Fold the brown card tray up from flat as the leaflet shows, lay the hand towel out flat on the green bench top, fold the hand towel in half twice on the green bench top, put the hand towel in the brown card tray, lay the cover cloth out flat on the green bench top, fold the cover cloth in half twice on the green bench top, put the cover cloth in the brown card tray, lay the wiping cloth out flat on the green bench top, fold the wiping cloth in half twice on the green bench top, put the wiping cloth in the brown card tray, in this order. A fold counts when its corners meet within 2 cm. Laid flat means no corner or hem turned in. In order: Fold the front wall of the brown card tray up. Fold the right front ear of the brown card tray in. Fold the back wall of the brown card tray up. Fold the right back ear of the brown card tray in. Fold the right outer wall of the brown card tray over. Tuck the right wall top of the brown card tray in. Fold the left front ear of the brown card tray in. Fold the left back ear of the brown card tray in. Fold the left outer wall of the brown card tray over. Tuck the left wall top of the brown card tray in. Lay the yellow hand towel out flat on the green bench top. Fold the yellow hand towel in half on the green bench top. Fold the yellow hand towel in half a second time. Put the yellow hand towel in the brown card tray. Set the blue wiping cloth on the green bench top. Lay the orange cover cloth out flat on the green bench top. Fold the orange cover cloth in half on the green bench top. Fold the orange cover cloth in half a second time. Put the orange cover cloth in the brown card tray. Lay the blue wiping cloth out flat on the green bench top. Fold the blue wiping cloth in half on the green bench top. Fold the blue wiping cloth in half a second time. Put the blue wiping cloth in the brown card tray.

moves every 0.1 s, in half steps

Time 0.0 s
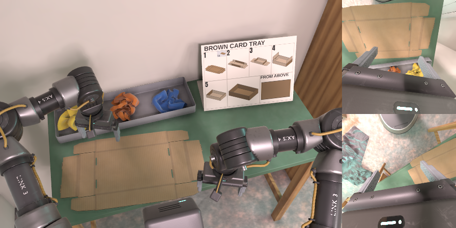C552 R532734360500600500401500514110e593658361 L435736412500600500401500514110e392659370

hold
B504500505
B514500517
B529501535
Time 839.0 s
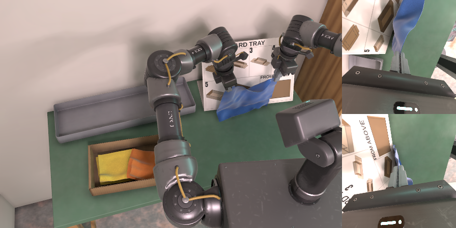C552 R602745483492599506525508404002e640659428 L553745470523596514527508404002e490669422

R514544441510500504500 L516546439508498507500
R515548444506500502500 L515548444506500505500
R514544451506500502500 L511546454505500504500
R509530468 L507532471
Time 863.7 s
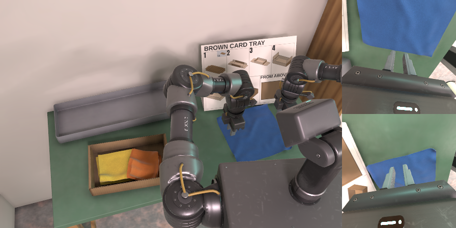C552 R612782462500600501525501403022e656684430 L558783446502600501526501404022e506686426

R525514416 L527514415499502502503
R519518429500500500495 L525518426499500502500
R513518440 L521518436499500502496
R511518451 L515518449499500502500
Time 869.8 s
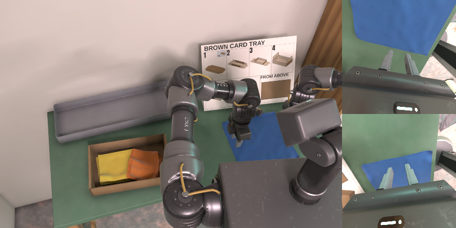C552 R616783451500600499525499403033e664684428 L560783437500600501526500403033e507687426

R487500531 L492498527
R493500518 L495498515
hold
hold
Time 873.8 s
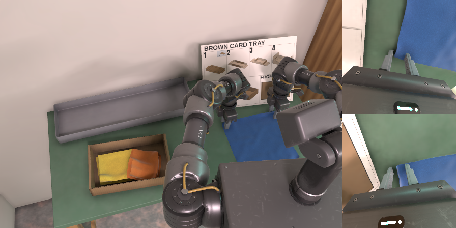C552 R610797481500600498525498403033e632700432 L554797468501600499526498403028e522700423

R503506497498500499490 L501504496500500500491
R501506496 L501504496
R502506494500500500495 L501504496497500500495
R502506491 L502504494497500500500
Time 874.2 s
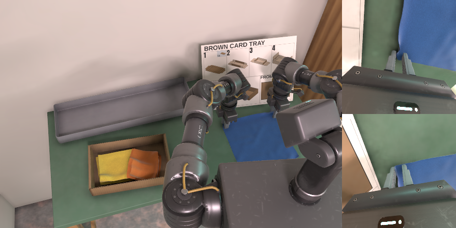C552 R610797480501600498525498403018e633700432 L554797467501600498526498403018e521700423

R502506491498500499495 L502504494497500500495
R502506491 L502504494
R502506494497500500495 L502504494498500499496
R502506494497500500500 L501504493
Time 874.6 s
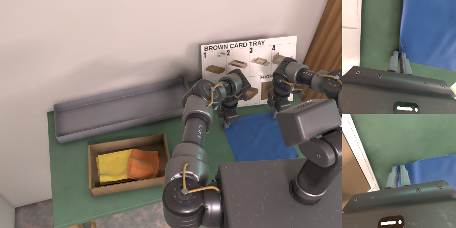C552 R611797479501600497525497403010e634700432 L555797466501600497526497403008e521700423

R504508493496500499495 L502506494497500500495
R502508491496498499495 L502506494497500500500
L502504494
R502510494
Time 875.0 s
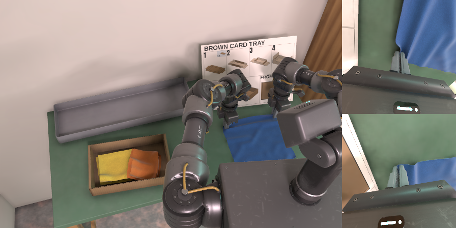C552 R611797478501600495526495404005e634700432 L555797465501600496526496404002e521700423

R501510496e504496501
R501510496500500500490
hold
hold
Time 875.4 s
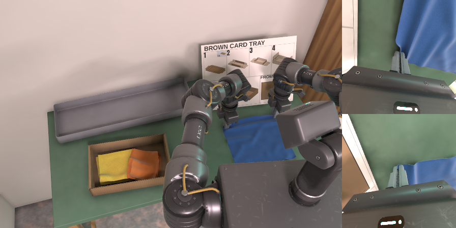C552 R611797478501600496526496404003e635698432 L555797465502600496526496404002e520700424

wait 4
R500506500 L500498500
R499498502 L500490503
R499490504500500500500 L499482504502500501500
R499484504503500500500 L499478504
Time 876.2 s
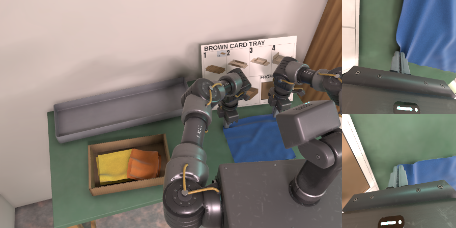C552 R611795478501600495526495404002e635697432 L555796465501600496526496403002e520699424

R500480503 L499476502503500500500
R500476500503500500500 L500476500
R501472496 L501472496
R504470490502500501500 L501470490502500501500
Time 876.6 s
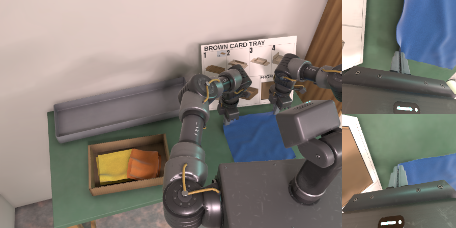C552 R611791479501600497526497403002e637693432 L555791465501600497526497403002e517695425

R503468484 L503466484
R504466480502500501500 L504464480
R505466476 L507466474502500501500
R508466470 L505468470
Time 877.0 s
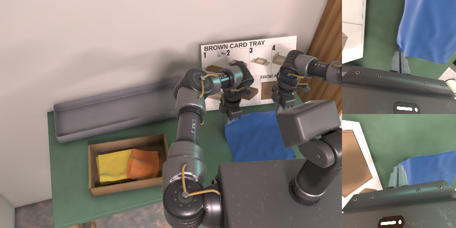C552 R612784475500600498526498403002e645688432 L556784461500600499526499403002e513689425

R509466465502500501500 L507466464503500500500
R510466461 L509466463
R511470457502500501500 L510470458
R511474454 L511476454500500500500
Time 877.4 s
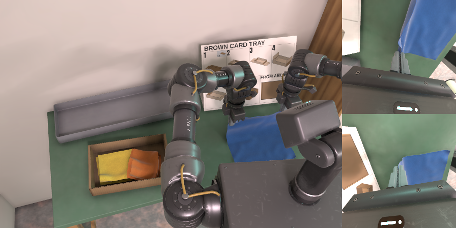C552 R614778467500600500526500403002e655682430 L558777454501600500526500403002e509684425

R512484450500500500500 L512484450
R512490450 L512490450
R512496447e533490489 L513496445
R513498448 L513498445e504484498
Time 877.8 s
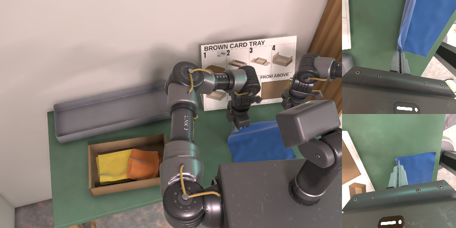C552 R616775457500600500526500403002e663680428 L560775443501600501526500403002e506682425

R515500449 L513502445e513476498
R515502452 L513504448
R512510455 L514508451
R510518458 L510518455
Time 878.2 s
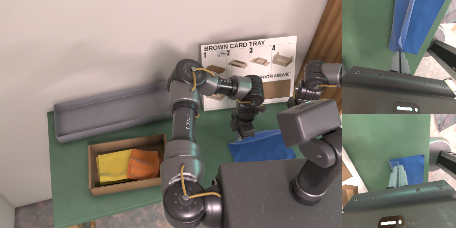C552 R619776447500600500526500403002e669680426 L563776433501600501526500403002e508680425

R507520464 L507520461
R508520467 L507522464
R507520471 L508520470
R505518476 L507520474
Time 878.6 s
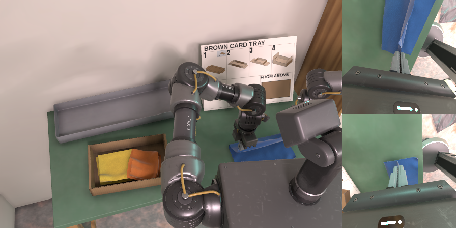C552 R620780441500600500526500403002e672683425 L565780425501600500526500403002e510684425

R504518480 L506518478
R504518483 L504518480
R504518483 L504518483
R503518484 L503518484
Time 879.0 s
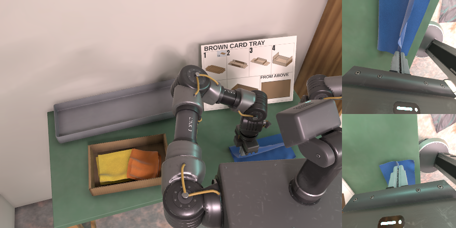C552 R621784437500600500526500403002e673685424 L566783421501600500526500403002e511687425

R503516487 L502518486
R502516489 L501516490
L500510494
R500504497
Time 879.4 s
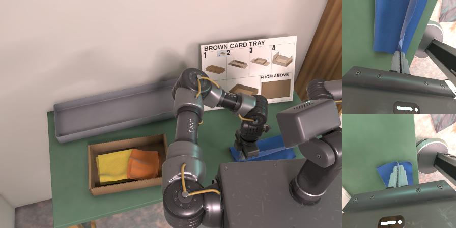C552 R622787434500600499526500403002e674688424 L566787419501600500526500403002e512689425

L500500500502500501500
hold
hold
hold
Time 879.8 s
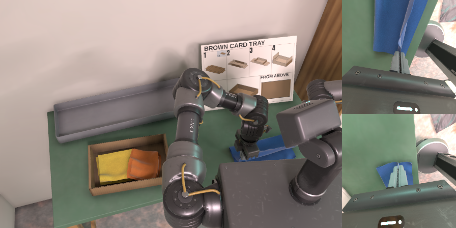C552 R622787434500600500526500403002e674688424 L566787419500600501526501403002e513689425

L498500499
hold
R498500496503500500500 L498500496
R498500490504500501500 L498500493504500501500
R496502486509500502500 L497502492507500501500
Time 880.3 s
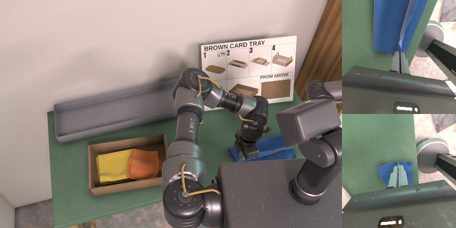C552 R622787434500600501526501403002e674688424 L566787419500600502526502403002e513689425

R496504486510500504500 L497504492510500504500
R496508483513500503500 L495508490513500503500
R496512483515500505500 L496510489515500505500
R496516483517500504500 L496512489517500504500
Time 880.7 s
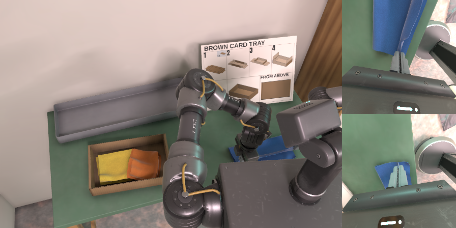C552 R621788431497599510526510404002e676690423 L565788417498599510526510404002e516690425

R498518485522500506500e510518495 L496516489522500506500
R499520486523500507500 L497520492523500507500
R499520489522500506500 L498522496522500506500
R500520494517500504500 L500522497519500506500
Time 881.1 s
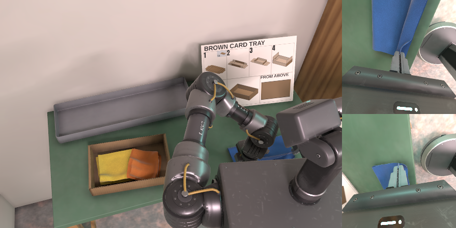C552 R620792428494597522525523406002e678695422 L564791415494597523525524406002e525693423

R498518499515500505500 L499520502515500505500
R499516502513500503500 L500516503511500502500
R499512502509500502500 L499512502509500502500
R499508502504500501500 L500508500
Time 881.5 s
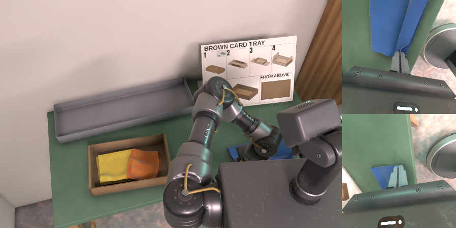C552 R620795428491594532524534409002e680700420 L564795415492594533524534409002e530696422

hold
hold
hold
hold
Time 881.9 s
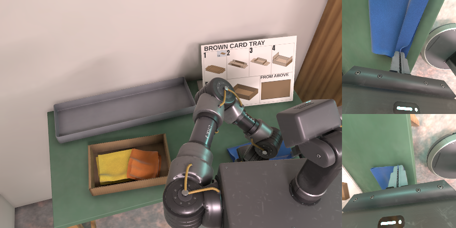C552 R620795428491594533524534409002e680700420 L564796416491594533524534409002e531696422

R500496503498500499500 L499492502
R500488506496500499500 L499484504497500497500
R499482507494500498500 L498478506494500498500
R499480507494500498500 L498476506493500499500
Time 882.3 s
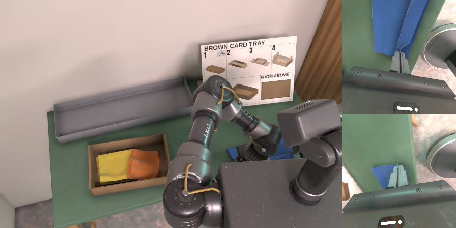C552 R620794429491595531524532408002e680698421 L564793416492595532524533409002e528694422

R498476509494500498500 L499474507493500499500
R496474510491500498500 L496474510493500499500
R497470513491500498500 L497472513491500498500
R495468515490500496500 L495470515491500498500
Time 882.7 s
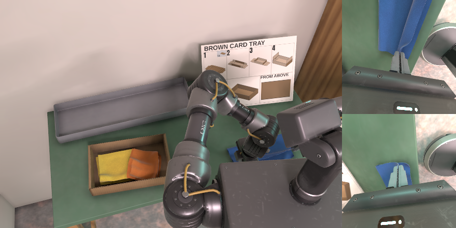C552 R620788431493596526525527407002e678692422 L564788418493596526525527407002e524689424

R494464519490500496500 L494464519490500496500
R492460522487500497500 L493462523487500497500
R490460526487500497500 L493460529487500497500
R490460533485500495500 L492462533487500497500
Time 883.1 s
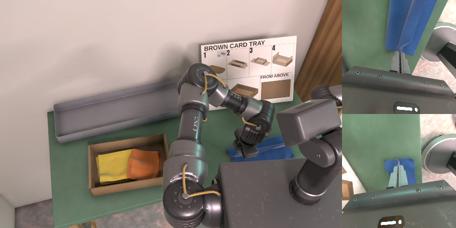C552 R618781435495598518525519405002e676685423 L562780423495598518525519405002e516683425

R490466536485500495500e477462509 L488466538485498495500
R489470540485500495500 L487472542485498495500e457474500
R486476549487500497500 L485478548487500497500
R485480553487500497500 L485480553487500497500
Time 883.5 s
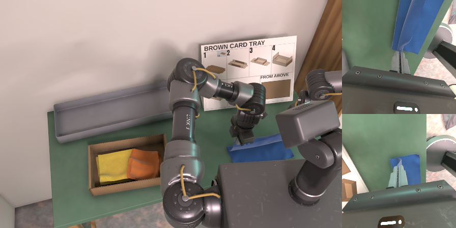C552 R616775443498600508526508404002e671679425 L560774431498600509526509404002e508678425

R485484553487500497500 L485484553487500497500
R486488546490500496500 L488488548490500496500
R491492535494500498500 L490492533494500498500
R496496520 L494496519
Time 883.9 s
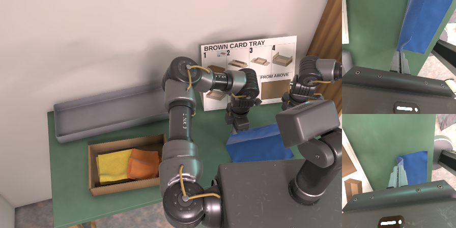C552 R614772453500600501526501403002e663677427 L557772441500600502526501403002e504677425

R500504503502500501500 L499502502
R504510493504500501500 L504508490504500501500
R506514484509500502500 L507514482509500502500
R507514480509500502500 L506516481510500504500
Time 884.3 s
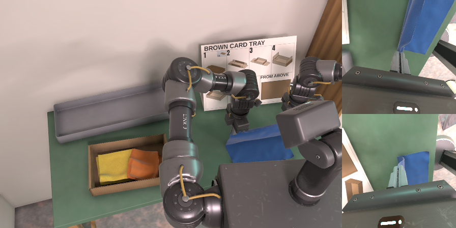C552 R614773453499600504526504403002e665679427 L558773440500600504526504404002e505678425

R507514477510500504500 L504516477510500504500
R506514478509500502500 L504514477510500504500
R503508487506500502500 L505508485507500501500
R502504494
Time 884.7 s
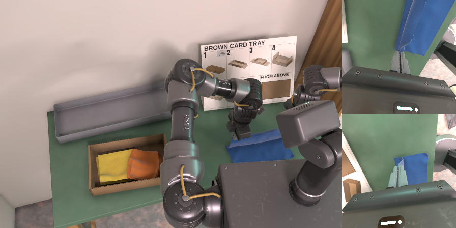C552 R615776449497599510526510404002e669681426 L559776436497599511526511404002e507679425

hold
L498500499
hold
hold
